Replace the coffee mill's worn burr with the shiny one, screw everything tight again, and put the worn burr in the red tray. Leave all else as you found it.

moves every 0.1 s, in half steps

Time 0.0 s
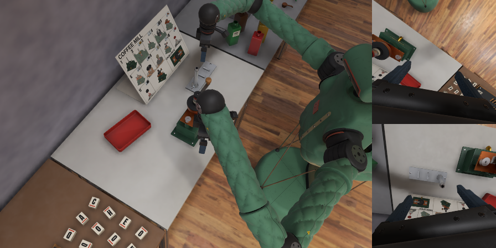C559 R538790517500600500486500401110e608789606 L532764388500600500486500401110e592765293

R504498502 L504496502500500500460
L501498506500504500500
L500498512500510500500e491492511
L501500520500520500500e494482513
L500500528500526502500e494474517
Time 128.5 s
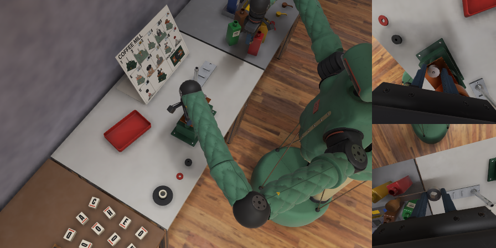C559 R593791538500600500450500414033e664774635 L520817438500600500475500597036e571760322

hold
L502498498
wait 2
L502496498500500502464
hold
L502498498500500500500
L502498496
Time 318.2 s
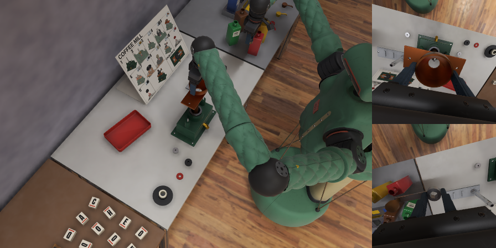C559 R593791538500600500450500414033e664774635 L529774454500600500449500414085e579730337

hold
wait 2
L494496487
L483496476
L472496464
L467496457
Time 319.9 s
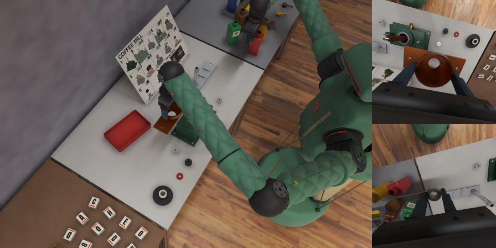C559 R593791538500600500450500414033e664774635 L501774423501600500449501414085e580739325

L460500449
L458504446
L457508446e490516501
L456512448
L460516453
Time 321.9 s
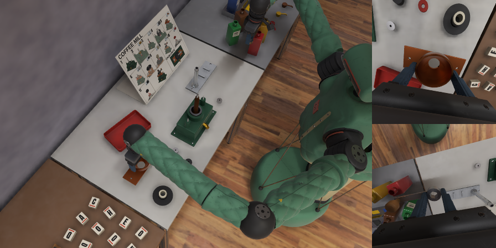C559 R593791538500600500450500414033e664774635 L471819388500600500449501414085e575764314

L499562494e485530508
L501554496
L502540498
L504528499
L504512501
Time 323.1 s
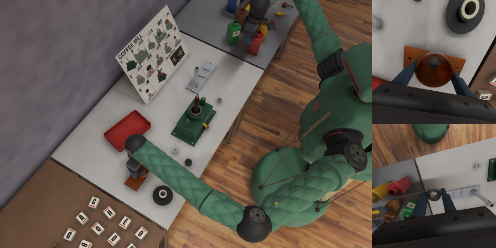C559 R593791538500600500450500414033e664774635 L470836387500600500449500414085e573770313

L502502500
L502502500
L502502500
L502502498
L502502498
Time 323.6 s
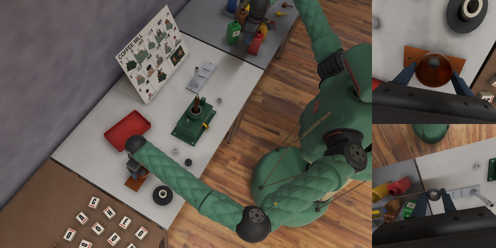C559 R593791538500600500450500414033e664774635 L470838387500600500449500414085e573771313

L502500498
L502500498
hold
hold
L502494500
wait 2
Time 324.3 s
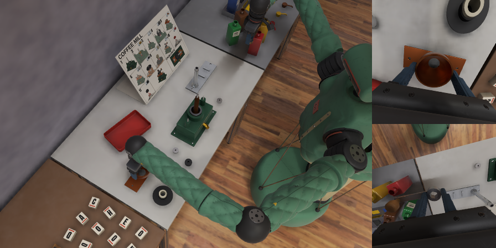C559 R593791538500600500450500414033e664774635 L470839387500600500449500414085e573771313

hold
hold
hold
hold
hold
hold
L502496498500500500522
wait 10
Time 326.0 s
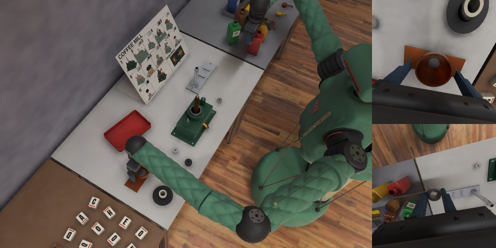C559 R593791538500600500450500414033e664774635 L470838387500600500449500414107e573771313

L502490498
L502482498e492494513
L502474500
L502470500
L502470498
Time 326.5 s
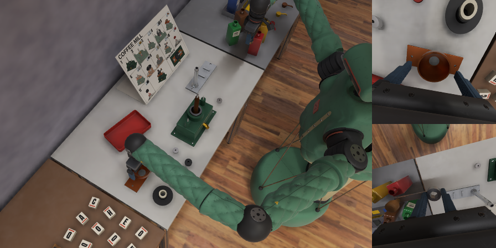C559 R593791538500600500450500414033e664774635 L470833387500600500449500414107e573769313

L502468498
L502472498
L502480498
L502488498
hold
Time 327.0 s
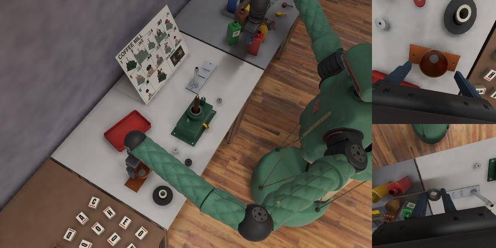C559 R593791538500600500450500414033e664774635 L470828387500600500449500414107e574767313

hold
hold
L507484505500500502473
L513468512e494486515
L520450519
L523440523
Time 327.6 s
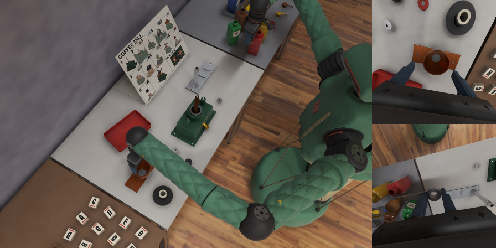C559 R593791538500600500450500414033e664774635 L472825389500600500449500414092e575764313

L527428528
L530424530e497470522
L530424530
L530424532
L534428535e495470524
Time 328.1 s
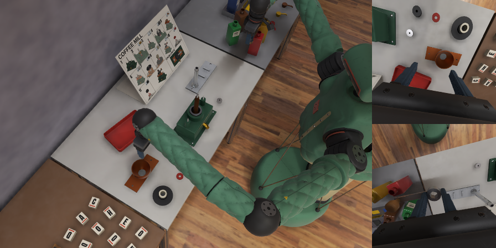C559 R593791538500600500450500414033e664774635 L480804398499600500449500414080e577756315

L536434537
L541436542
L547444544
L550452549e497476524
L554462551
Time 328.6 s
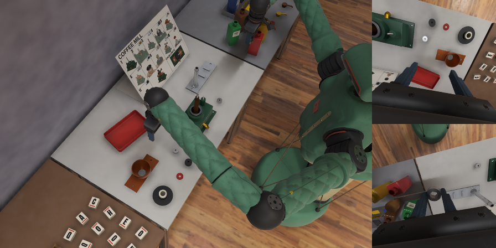C559 R593791538500600500450500414033e664774635 L490789409499600500449500414080e579747318

L558470554
L561478556e495482524
L561486556
L561492556
L561496556e490490527
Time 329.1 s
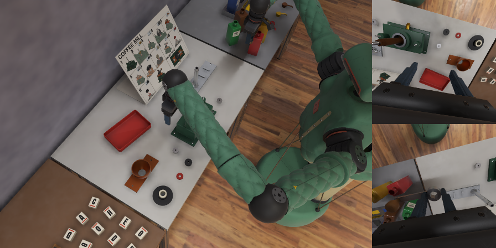C559 R593791538500600500450500414033e664774635 L506784425499600500449499414080e579742322

L559498556
L558496554
L552496547e489490527
L544496538
L531496526
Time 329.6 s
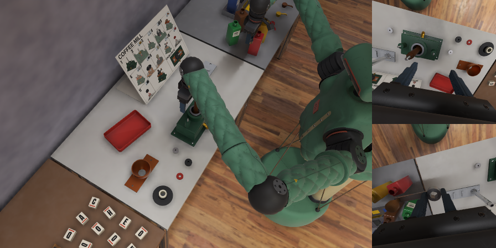C559 R593791538500600500450500414033e664774635 L520784439499600500449499414080e579738327

L518498514
hold
hold
hold
hold
hold
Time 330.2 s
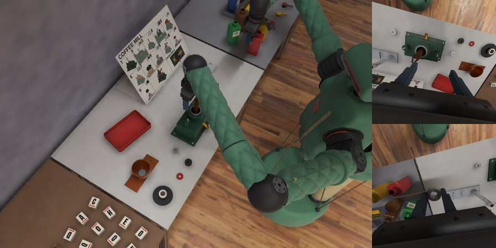C559 R593791538500600500450500414033e664774635 L522784441500600500449500414080e579738328

hold
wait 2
L501498496502504498471
L499500494506510497500
L499502492511516495500
L499504490513520494500
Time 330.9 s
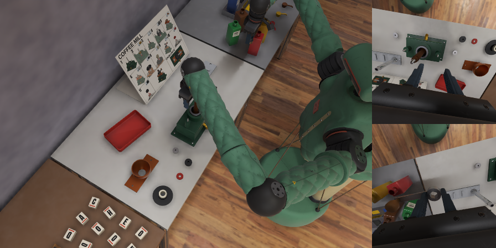C559 R593791538500600500450500414033e664774635 L521785440502600504444505417051e578741325

L497504490513522494500e489528489
L497504490515524494500
L497504490515526496500
L497504490517526496500
L497504490517524496500
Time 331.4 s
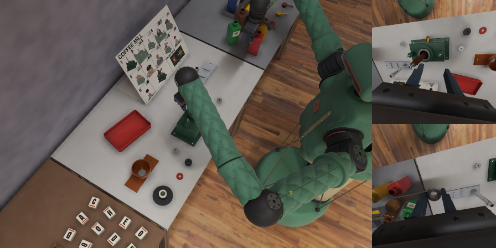C559 R593791538500600500450500414033e664773635 L520786438510598516427518434051e577749320

L497504490517524496500
L497504492516524498500
L497502492518524498500e493534489
L499504490518524498500
L499504492520526499500
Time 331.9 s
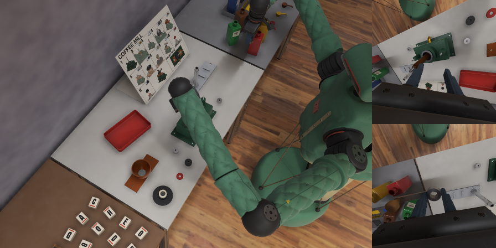C559 R593791538500600500450500414033e664774635 L519788436518594530414529458051e577757315

L499504492520524501500
L499506492520522501500
L501506494520524501500
L501508496520524501500e492534497
L502508498520522503500
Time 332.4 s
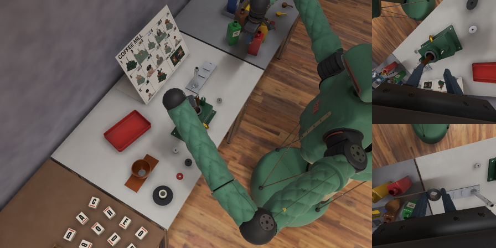C559 R593791538500600500450500414033e664774635 L518790435525587542407534484051e576767311

L504506499520520503500
L504508501522520503500
L504510502524522503500
L505512505524520505500
L505510505522520505500
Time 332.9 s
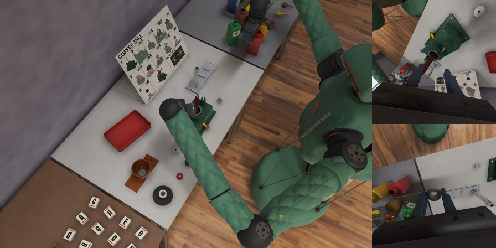C559 R593791538500600500450500414033e664774635 L519794436531579553405531509051e576777308

L509510507524520505500e492536499
L509512511524518505500
L510514513524518505500
L512516516526518505500
L512516518525516507500
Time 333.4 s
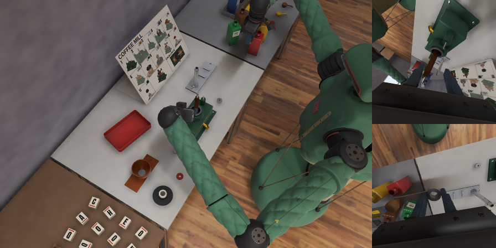C559 R593791538500600500450500414033e664774635 L521798440538567564408522531051e575786306

L512516516525516507500
L514516516525516507500
L512516516525514507500e493542505
L512514516525512507500
L510512513521512507500
